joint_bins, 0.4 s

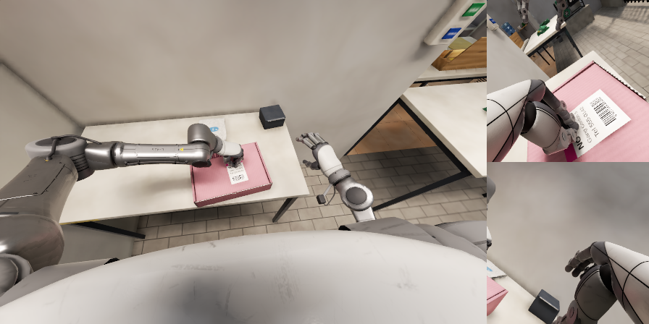R joints -29 23 5 124 -100 17 126, 443 -281 212, 72 19 -66, 64 17 75, 81, tips 11 2 134, 25 99 135, 7 99 135, -12 100 132. L joints 56 40 -85 114 53 -40 8, 490 -18 89, 0 -1 -100, -12 99 -1, 0, tips 17 -43 133, 25 -53 135, 7 -53 134, -11 -56 131. Torso joints 840. Base. Camera 119 -10 723, 51 -7 -86, -13 -99 0

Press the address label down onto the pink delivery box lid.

127 128 128 128 129 127 127 199 128 128 128 128 128 128 128 128 128 128 128 128 125 129 129 134 121 124 134 0 128 128 128 128 128 128 128 128 128 128 128 128 128 128 128 128
